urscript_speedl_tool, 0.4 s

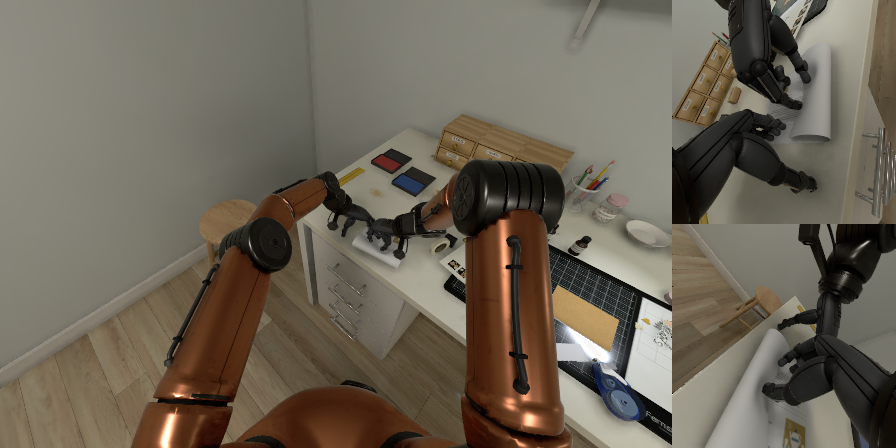R 122 642 508, -6 100 6, -73 -8 68, 18, tips 13 18 105, 13 60 106, 5 36 63, -8 34 55. L 67 657 565, -3 100 0, -98 -3 -20, 75, tips 13 4 104, 18 -83 106, 3 -83 105, -10 -84 102. Camera 670, 0 74 67, 100 0 0

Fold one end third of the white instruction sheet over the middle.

speedl(in_tool([0.000, -0.001, 0.040, 0.17, 0.00, -0.01]), a=5) # right
rq_move(196) # right
set_thumb([0.000, 0.000, 0.000]) # right
set_index([0.000, 0.000, 0.000]) # right
set_middle([0.000, 0.000, 0.000]) # right
set_ring([0.000, 0.000, 0.000]) # right
speedl(in_tool([0.000, 0.000, 0.000, 0.00, 0.00, 0.00]), a=5) # left
rq_move(15) # left
set_thumb([0.000, 0.000, 0.000]) # left
set_index([0.000, 0.000, 0.000]) # left
set_middle([0.000, 0.000, 0.000]) # left
set_ring([0.000, 0.000, 0.000]) # left
